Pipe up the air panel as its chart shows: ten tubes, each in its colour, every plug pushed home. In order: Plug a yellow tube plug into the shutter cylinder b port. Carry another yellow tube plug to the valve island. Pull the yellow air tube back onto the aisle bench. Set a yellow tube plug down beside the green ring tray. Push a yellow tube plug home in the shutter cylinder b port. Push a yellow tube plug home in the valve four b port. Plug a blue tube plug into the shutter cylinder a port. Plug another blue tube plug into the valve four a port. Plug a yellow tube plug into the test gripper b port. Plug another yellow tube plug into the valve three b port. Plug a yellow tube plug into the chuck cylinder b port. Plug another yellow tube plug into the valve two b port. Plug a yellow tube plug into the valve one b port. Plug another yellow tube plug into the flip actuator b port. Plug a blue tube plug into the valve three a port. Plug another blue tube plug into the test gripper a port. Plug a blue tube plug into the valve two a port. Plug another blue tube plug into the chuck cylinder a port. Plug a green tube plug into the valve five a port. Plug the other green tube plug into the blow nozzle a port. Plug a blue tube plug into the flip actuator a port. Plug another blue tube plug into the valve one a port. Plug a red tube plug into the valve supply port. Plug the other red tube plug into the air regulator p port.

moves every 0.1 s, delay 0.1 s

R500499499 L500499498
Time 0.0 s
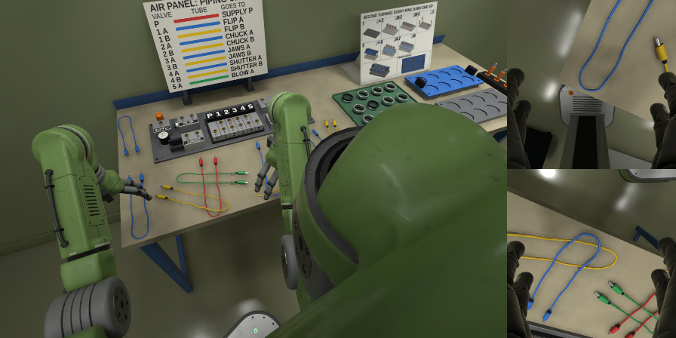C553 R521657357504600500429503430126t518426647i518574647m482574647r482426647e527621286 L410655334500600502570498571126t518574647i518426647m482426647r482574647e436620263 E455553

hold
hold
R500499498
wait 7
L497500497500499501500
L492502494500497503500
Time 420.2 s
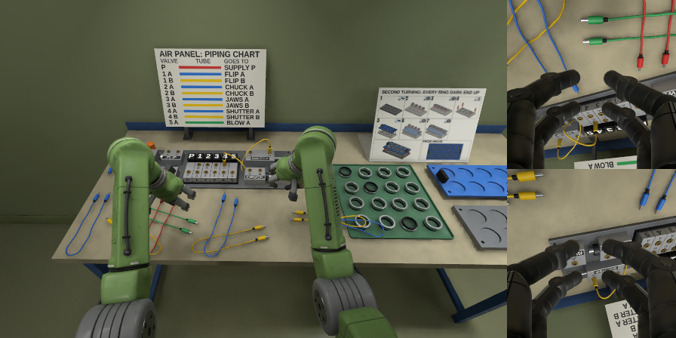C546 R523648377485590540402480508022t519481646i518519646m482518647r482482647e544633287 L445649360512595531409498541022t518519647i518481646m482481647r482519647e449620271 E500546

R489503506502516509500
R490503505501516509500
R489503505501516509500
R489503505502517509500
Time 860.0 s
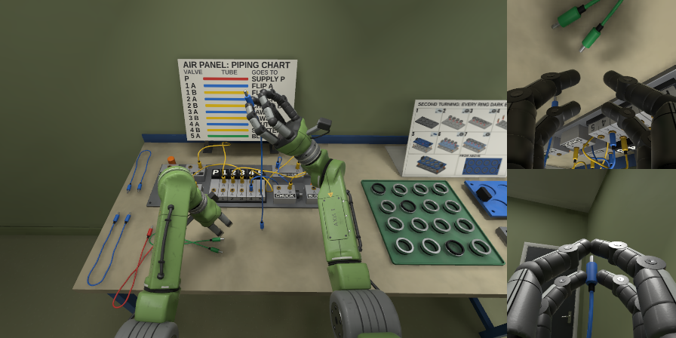C546 R504570367432429515529493595000t519493646i518506646m482512647r482488647e550629279 L471669354523594523432499573022t518519646i518481647m482481646r482519647e454638268 E500546

hold
hold
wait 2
L504501498500500501500
L509503498
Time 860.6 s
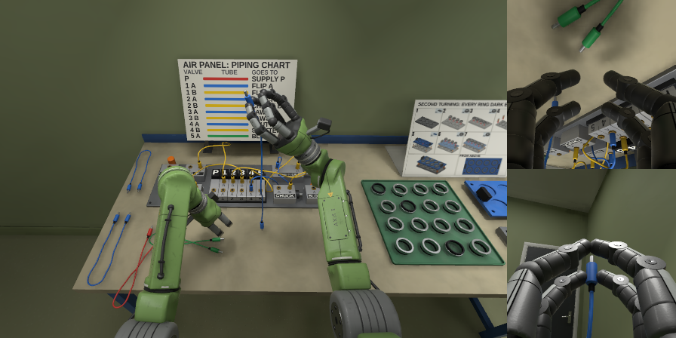C546 R504570367432429515529493595000t519493646i518506646m482512647r482488647e550629279 L471669354523594523432499573022t518519646i518481647m482481646r482519647e454638268 E500546

L515506497499499501500
L519508496499499501500
L520509495499499501500e506506501
Re500499501 L519509496499499501500
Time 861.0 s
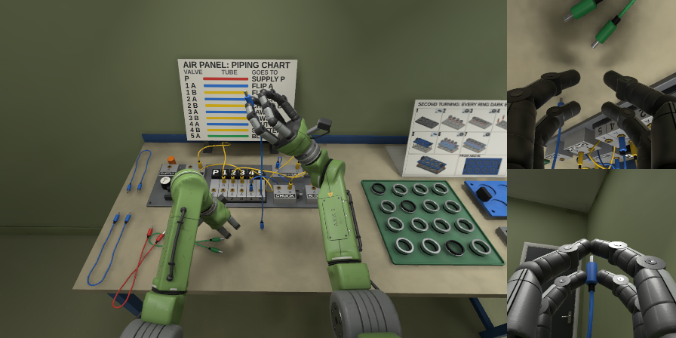C546 R504570367432429515529493595000t519493646i518506646m482512647r482488647e550629279 L478671353521595522431499572022t518519646i518481647m482481646r482519647e456638268 E500546

R500499499 L518508496499499501500
L518507496499499501500
L518509495499499501500
L519508496499499501500
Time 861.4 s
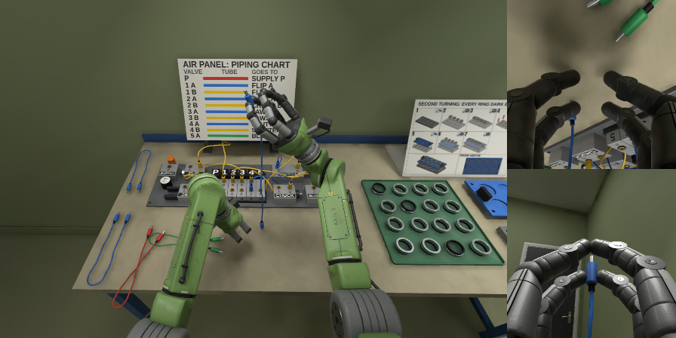C546 R504570367432429515529493595000t519493646i518506646m482512647r482488647e550629279 L486675351519596521430499571022t518519646i518481647m482481646r482519647e458639268 E500546

L518508496499499501500
L517508497
L514507497500499501500
L510504497
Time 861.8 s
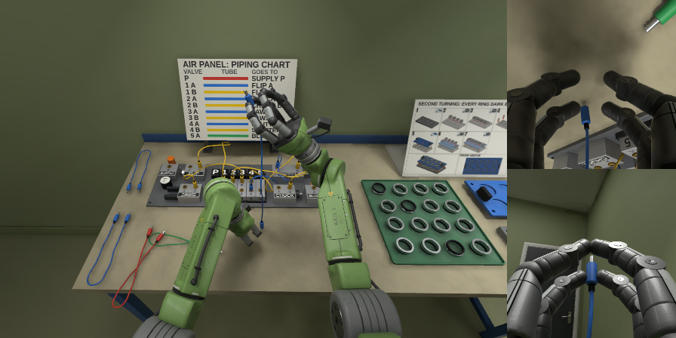C546 R504570367432429515529493595000t519493646i518506646m482512647r482488647e550629279 L493679350518596520429499570022t518519646i518481647m482481646r482519647e460639268 E500546

L505502498500499500500
hold
hold
hold
hold
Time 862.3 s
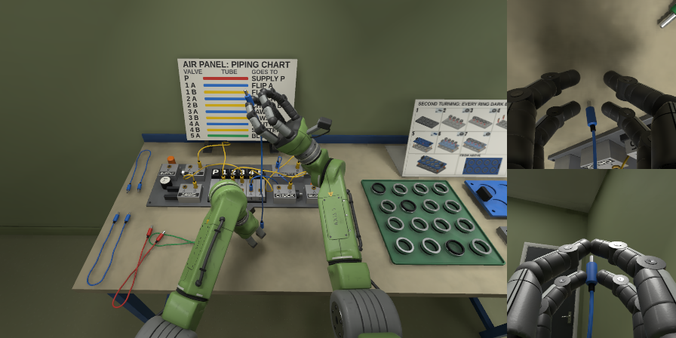C546 R504570367432429515529493595000t519493646i518506646m482512647r482488647e550629279 L495680350517597520428498569022t518519646i518481647m482481646r482519647e461640268 E500546

hold
L499499498
hold
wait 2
L501500501497500500500
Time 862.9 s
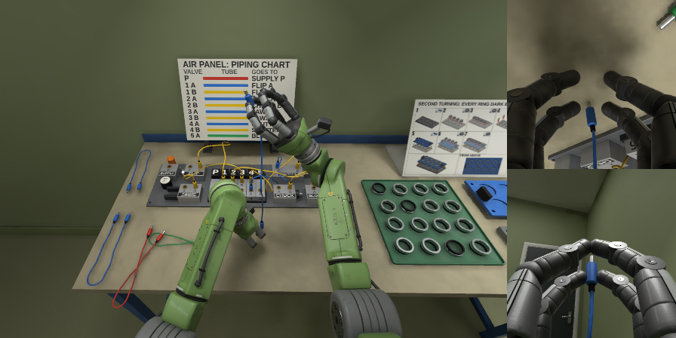C546 R504570367432429515529493595000t519493646i518506646m482512647r482488647e550629279 L495679350517597520428498569022t518519646i518481647m482481646r482519647e461640268 E500546

L502501503495500500500
L504502506492501499500
L506502507490501499500
L506501508490500499500
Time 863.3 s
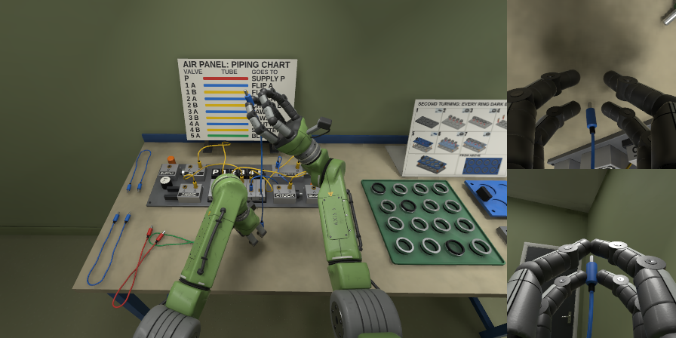C546 R504570367432429515529493595000t519493646i518506646m482512647r482488647e550629279 L496680351518598511429505570022t518519646i518481647m482481646r482519647e462638273 E500546

L505501507492500499500
L505501507495500499500
L506500506498500500500
L507500506
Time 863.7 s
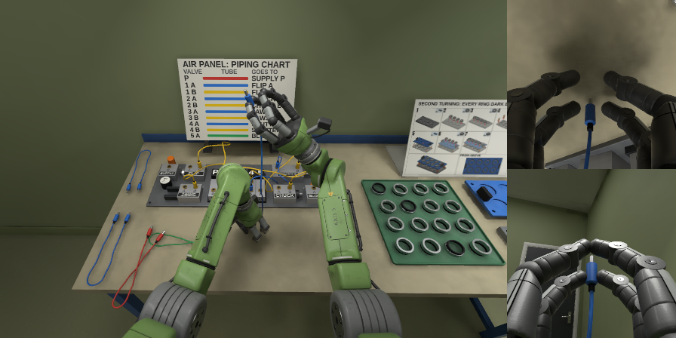C546 R504570367432429515529493595000t519493646i518506646m482512647r482488647e550629278 L498681354519598501429513569022t518519646i518481647m482481646r482519647e465633281 E500546

L507500506500500500500
L506501505
L505499504
hold
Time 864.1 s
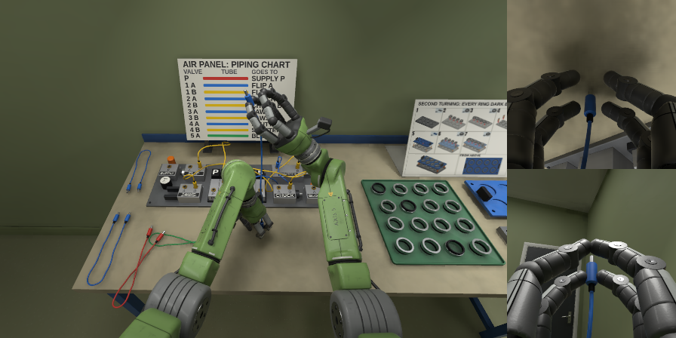C546 R504570367432429515529493595000t519493646i518506646m482512647r482488647e550629279 L502682357518598500429513569022t518519646i518481647m482481646r482519647e467631285 E500546

hold
hold
hold
hold
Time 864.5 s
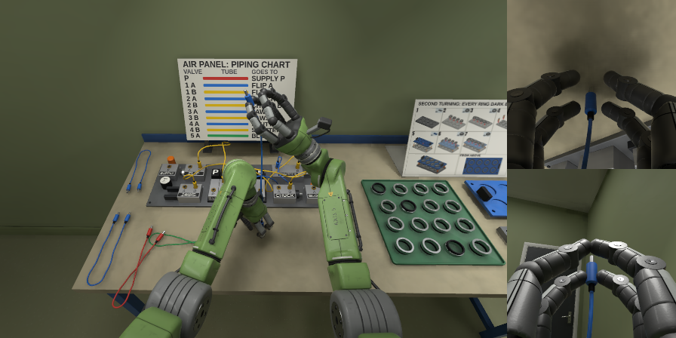C546 R504570367432429515529493595000t519493646i518506646m482512647r482488647e550629279 L502681357518598501429513569022t518519646i518481647m482481646r482519647e467631285 E500546

hold
hold
L499500498
L498499498t500498500i500503500m500502500r500497500
L498499498t500495500i500505500m500504500r500495500
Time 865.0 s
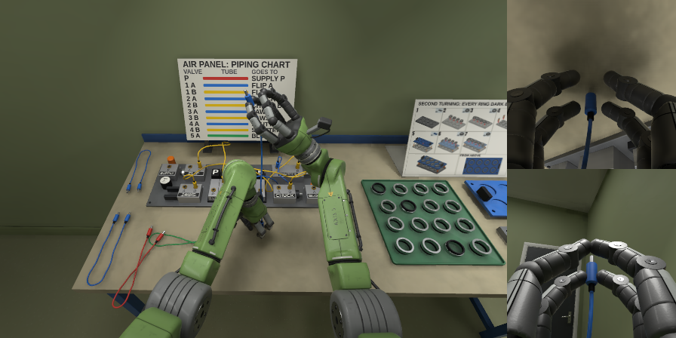C546 R504570367432429515529493595000t519493646i518506646m482512647r482488647e550629279 L502682357518598500429513569022t518519646i518481647m482481646r482519647e467631285 E500546

Li500505500m500504500r500495500
Lt500495500i500505500m500504500r500495500
L500499499t500495500i500505500m500504500r500495500
Lt500495500i500505500m500504500r500495500
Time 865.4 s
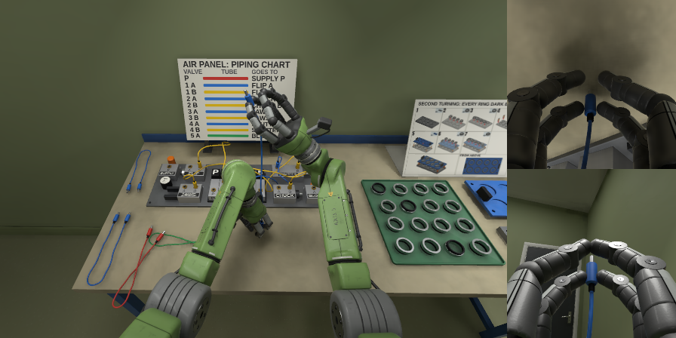C546 R504570367432429515529493595000t519493646i518506646m482512647r482488647e550629279 L501682357518598501429513569010t518513646i518487647m482485646r482513647e467631285 E500546

Lt500495500i500505500m500499500r500499500
Lt500495500i500505500m500499500
Lt500495500i500505500r500500499
Lt500499499i500503498m500506498r500494498
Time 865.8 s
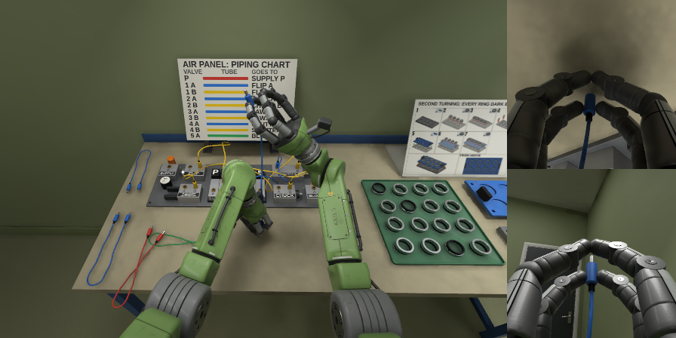C546 R504570367432429515529493595000t519493646i518506646m482512647r482488647e550629279 L501681357518598501429513569000t518507647i518492647m482484647r482512647e467631285 E500546

Lt500498498i500506497m500509497r500491497
hold
Lt500496498i500506497m500509497r500491497
hold
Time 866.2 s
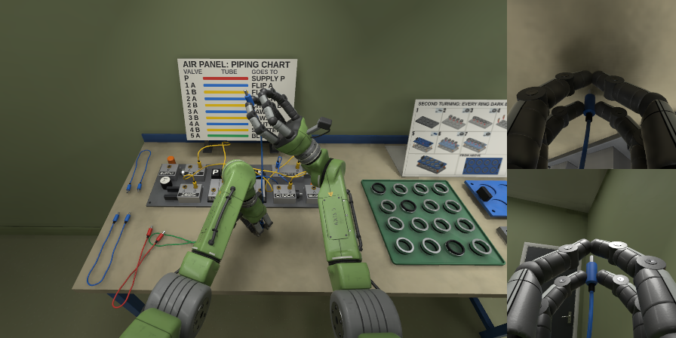C546 R504570367432429515529493595000t519493646i518506646m482512647r482488647e550629279 L501682357518598501429513569000t518507646i518494646m482486646r482511646e467631285 E500546

Lt500496499i500506498
hold
hold
R500504498501502497500 L499495499
R500510497502504494500 L499490499
